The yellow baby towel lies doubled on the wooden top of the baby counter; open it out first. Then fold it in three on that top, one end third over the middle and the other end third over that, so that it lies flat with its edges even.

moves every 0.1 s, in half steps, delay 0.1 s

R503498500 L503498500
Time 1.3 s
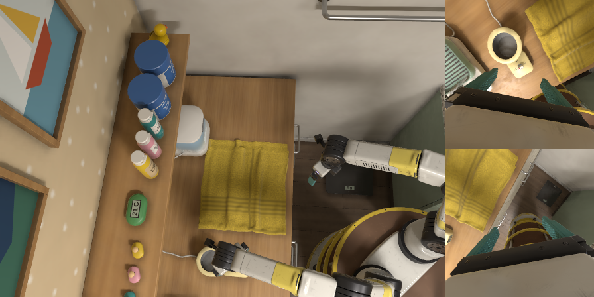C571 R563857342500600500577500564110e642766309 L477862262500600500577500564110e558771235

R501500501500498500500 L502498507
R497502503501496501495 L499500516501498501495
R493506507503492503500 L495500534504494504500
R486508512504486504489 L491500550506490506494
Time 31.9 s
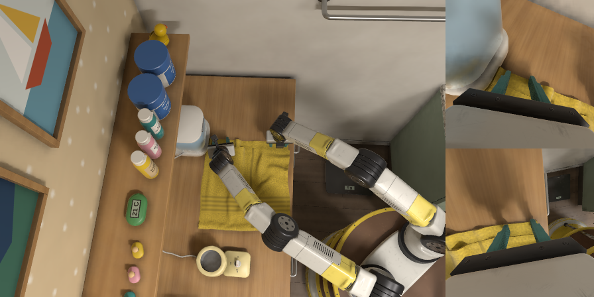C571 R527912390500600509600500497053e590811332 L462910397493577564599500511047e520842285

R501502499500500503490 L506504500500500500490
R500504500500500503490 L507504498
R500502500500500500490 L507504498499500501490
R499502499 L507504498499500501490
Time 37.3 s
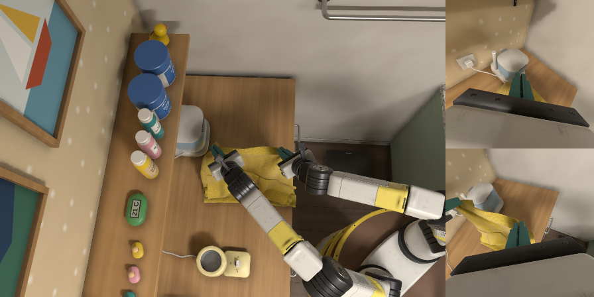C571 R522826354465573559586500551002e630766287 L462827359459559569586500551002e547778244

R501438470510492507500 L501438470506490503500
R502438474510492507500 L501438470504492504500
R502438472509492505500 L499438472504492504500e517488486
R502440472509492505500 L501436476504492504500
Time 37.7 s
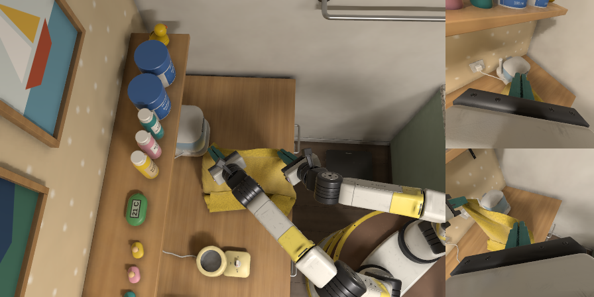C571 R522813348458567561583500556002e637764286 L462813353453555569582500557002e554774241

R501442470509492505500 L501436473504494504500
R499444472506494506500 L502438474504494504500
R501452476506494506500 L501448476504494504500
R501462482 L501462482503494503500
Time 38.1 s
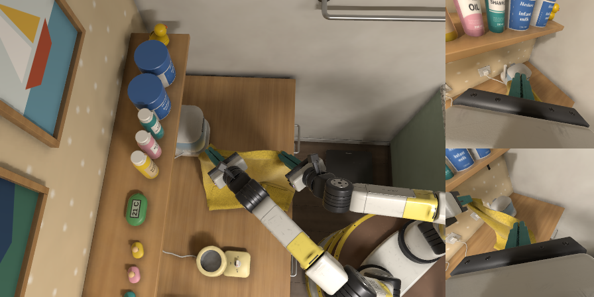C571 R521800341452562562579500561002e641763285 L461799347448552568580501561002e559771238

R501472487503498503500 L503472486503496503500
R503482491503498503500 L503482491
R504490496
hold
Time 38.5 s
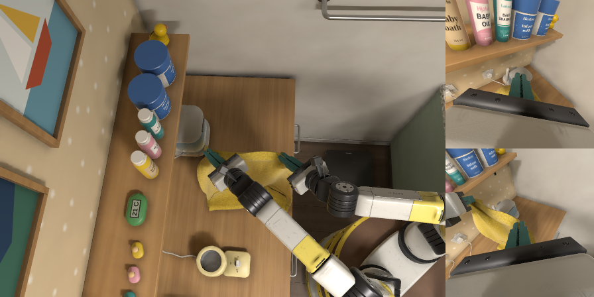C571 R521794338449559563578500563002e643762285 L461793344445550567578501563002e562770237

R503498500
hold
hold
hold
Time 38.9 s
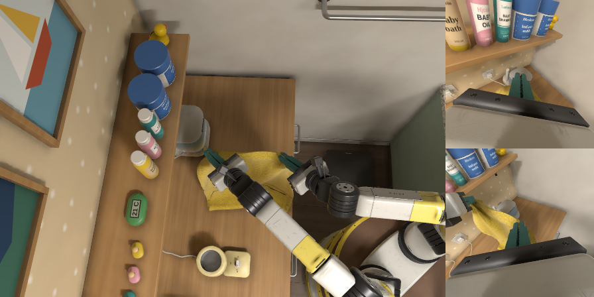C571 R521793338449559563578500563002e643762285 L461793344445549567578501563002e562770237

hold
hold
hold
hold
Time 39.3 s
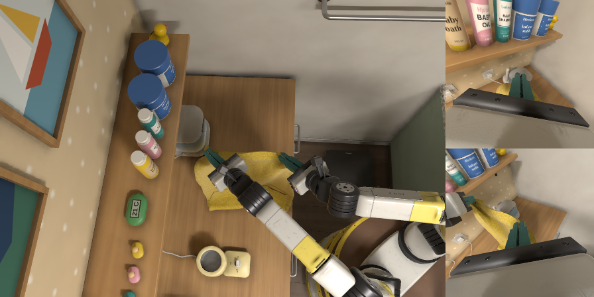C571 R521793338449559563578500563002e643762285 L461793344445549567578501563002e562770237

hold
hold
hold
hold
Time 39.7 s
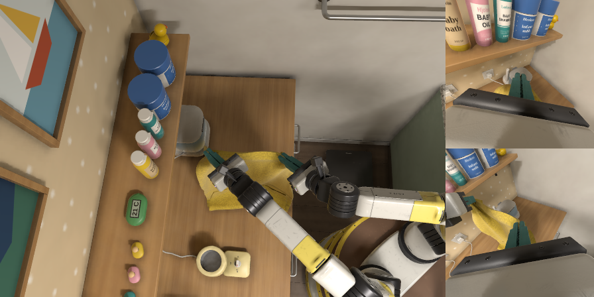C571 R521793338449559563578500563002e643762285 L461793344445549567578501563002e562770237

hold
hold
hold
hold
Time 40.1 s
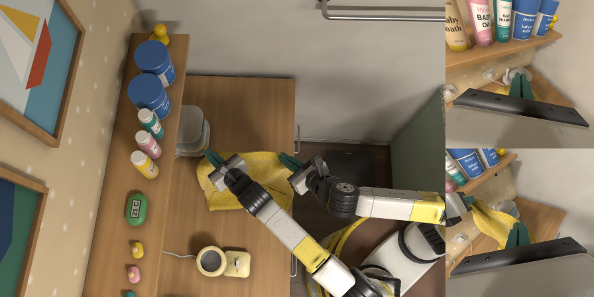C571 R521793338449559563578500563002e643762285 L461793344445549567578501563002e562770237

hold
hold
hold
hold
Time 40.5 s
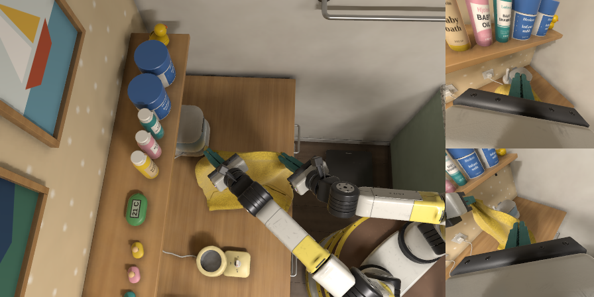C571 R521793338449559563578500563002e643762285 L461793344445549567578501563002e562770237

hold
hold
hold
hold
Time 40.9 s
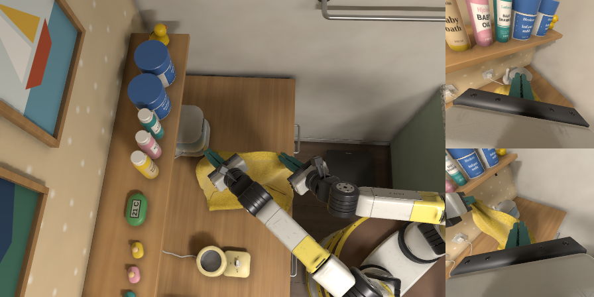C571 R521793338449559563578500563002e643762285 L461793344445549567578501563002e562770237

hold
R504490496 L504490496501498501500
R504480493501498501500 L504480493
R505466489504496504500 L503466486504496501500
R505454486507496504500 L501454482506496503500
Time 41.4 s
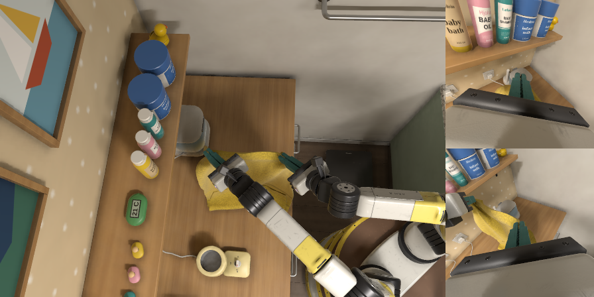C571 R521792338448558563577500563002e643762285 L461791343444549567577501563002e563769237

R502444480509494505500 L500446477506496506500
R501442476507494507500 L500442475506494506500
R502438477507494507500 L501440473507492507500
R502436477509494508500 L500440475507494507500
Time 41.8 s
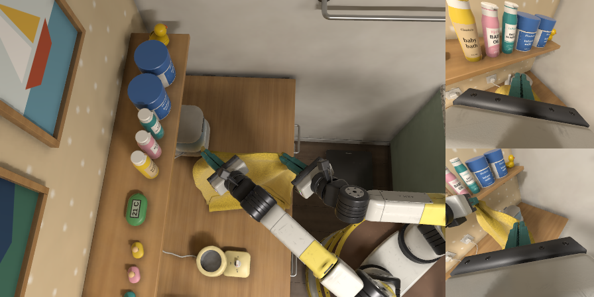C571 R521780333443553563575500566002e646762285 L461780339441544567575500566002e566768235

R504438476509494508500 L500438475507494507500
R504440473509494508500 L501438473507494507500
R502442472509494508500 L501438470507494507500
R501440473509494508500 L501438470506494506500
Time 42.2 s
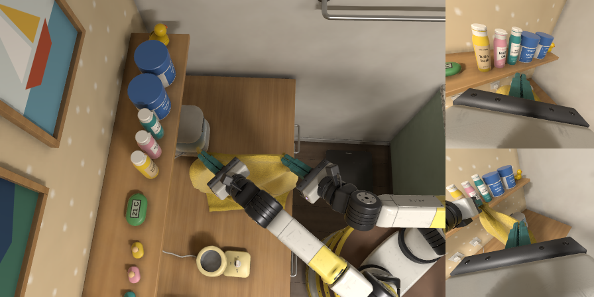C571 R521767328438545564572500570002e648761285 L460767333436537567572500570002e570766234

R501438473509494508500 L501440470507494507500
R502440469509494508500 L501442470507492507500
R501440467509494508500 L501440467507492507500
R499442469509494508500 L504438467507494507500
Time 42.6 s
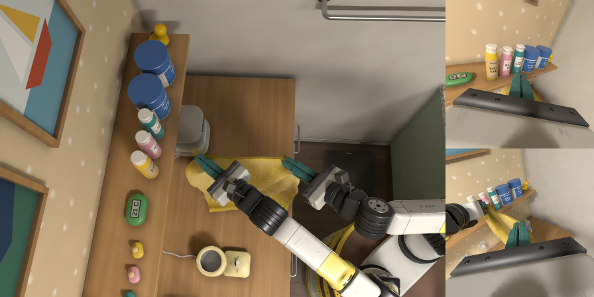C571 R520754322432537563568500573002e648761284 L459754327431531565568500573002e573765233

R499444469509494508500 L502440469507494507500
R502444469509494511500 L499442469506494508500
R502442466509494511500 L501442467506494508500
R501442465507494510500e491502480 L501442465506494508500
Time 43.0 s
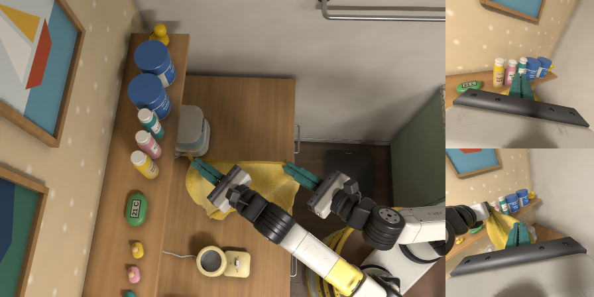C571 R519742315427529562565500576002e647761282 L459742320427524563565500576002e575765232

R501444465507494510500 L499444463506492508500
R502444460509494511500 L501444462507492510500
R505446463509494511500 L502442463507494510500
R505446463509494511500 L502444463506494508500
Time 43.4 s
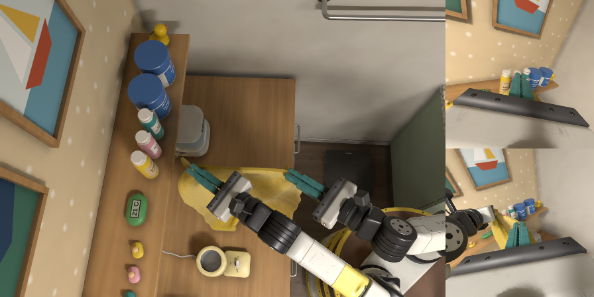C571 R519729307423520560562500579002e646762278 L458729312422517561561500579002e576764232

R502446463509494511500 L499446460507494507500
R502448463507494510500 L496446460507494510500
R501452465507494510500 L499450463507494510500
R501456470507496510500 L501458467506494508500
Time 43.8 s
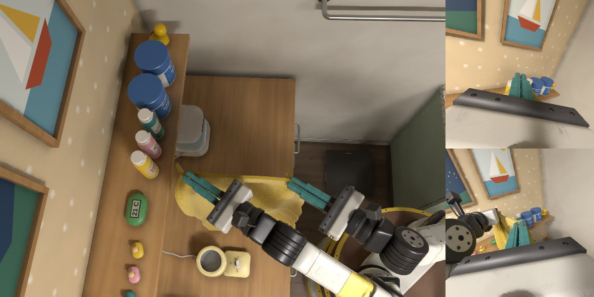C571 R519718298419511558558500582002e644763275 L458717303419509558558500581002e575764231

R502466477504496507500 L502468477503496506500
R505478486503498506500 L503480486501498504500
R506490494 L503490494
L503494497501498501500
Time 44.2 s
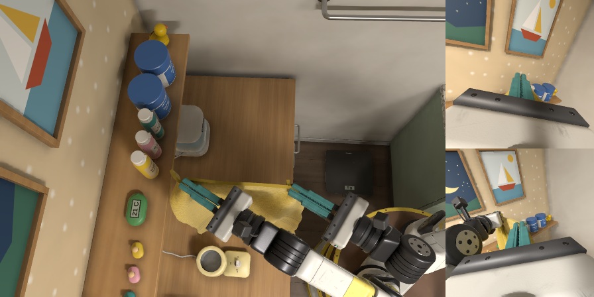C571 R518711294417504556556500583002e641763273 L457711298417504556556500583002e575764231

L503498500
hold
L504498499
hold
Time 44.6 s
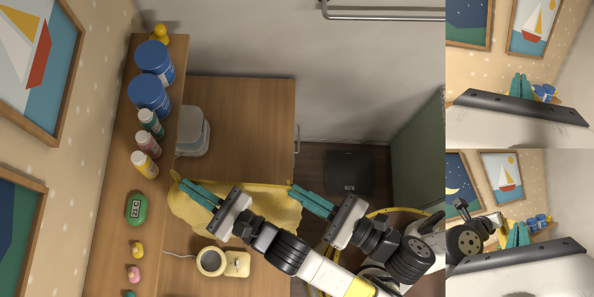C571 R518711293417504556556500583002e641763273 L457710298417503556556500583002e575764231

hold
hold
hold
hold
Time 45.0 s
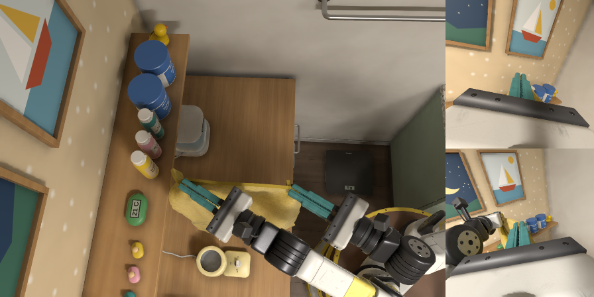C571 R518711293417504556556500583002e641763273 L457710298417503556556500583002e575764231

hold
hold
hold
hold
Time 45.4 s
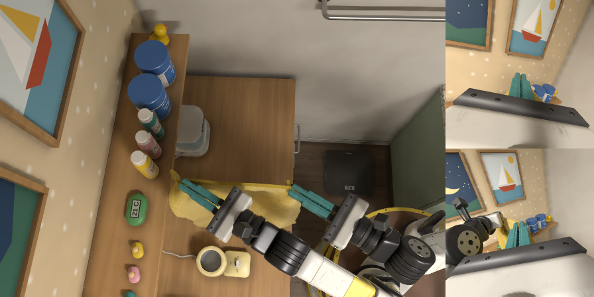C571 R518711293417504556556500583002e641763273 L457710298417503556556500583002e575764231

hold
hold
hold
hold
